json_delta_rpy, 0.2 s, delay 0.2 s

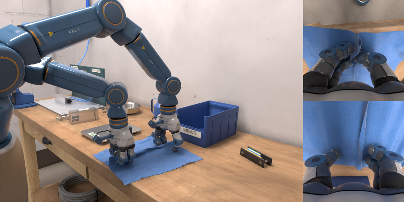R 390 -566 23, 0 -1 -100, 77 64 -1, 54, tips 0 -39 116, 15 38 117, -15 38 117. L 263 -411 16, 2 -3 -100, 72 69 -1, 0, tips 0 8 110, 16 -8 112, -15 -8 113. Camera -481 -541 385, 97 4 -23, 4 -100 0

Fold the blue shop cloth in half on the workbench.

{"right": {"position": {"x": 0.1, "y": -0.2, "z": -0.9}, "grip": 0.17, "thumb": {"thumb_x": 0.0, "thumb_y": 1.8, "thumb_z": -0.5}, "index": {"index_x": 0.0, "index_y": -1.7, "index_z": -0.7}, "middle": {"middle_x": 0.0, "middle_y": -3.2, "middle_z": -0.6}}}
